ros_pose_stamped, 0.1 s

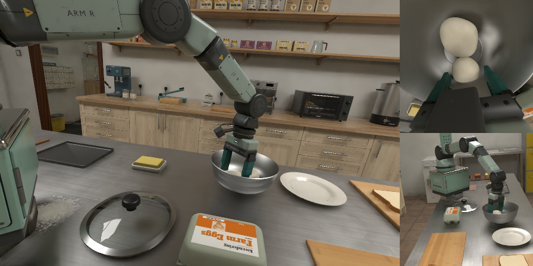R 601 -115 57, -12 0 -99, 0 -100 0, 80. Camera 177 -503 353, 56 78 -29, 83 -56 8
pose: {position: {x: 0.6010, y: -0.1154, z: 0.0572}, orientation: {x: 0.998, y: -0.001, z: -0.061, w: 0.001}}
gripper: {position: 0.0803}

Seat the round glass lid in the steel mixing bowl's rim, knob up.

pose: {position: {x: 0.5947, y: -0.1147, z: 0.1042}, orientation: {x: 0.998, y: -0.001, z: -0.061, w: 0.001}}
